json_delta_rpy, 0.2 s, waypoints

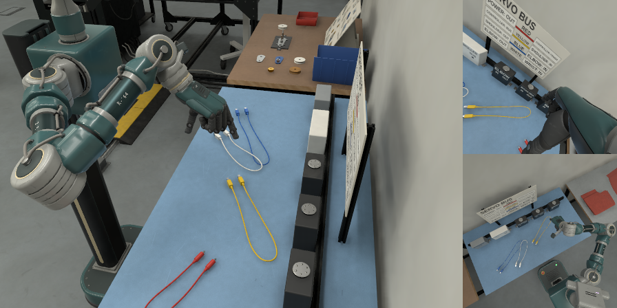R 482 -162 336, 0 0 -100, 100 0 0, 72, tips 15 -12 123, 15 106 124, 6 44 75, -10 40 66, -21 39 60. Base. Camera 716 -844 845, -21 75 -63, 97 24 -3

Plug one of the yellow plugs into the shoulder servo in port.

{"arm": {"position": {"x": 0.7, "y": 0.0, "z": -1.6}, "grip": 0.74, "thumb": {"thumb_x": -0.2, "thumb_y": 0.3, "thumb_z": 0.1}, "index": {"index_x": 0.2, "index_y": 0.1, "index_z": 0.4}, "middle": {"middle_x": -0.1, "middle_y": -0.8, "middle_z": 0.5}, "ring": {"ring_x": 0.0, "ring_y": 0.1, "ring_z": -0.1}, "little": {"little_x": 0.5, "little_y": -0.1, "little_z": 0.1}}, "base": {"forward": 0.0, "left": 0.1, "turn_left": 0.0}}
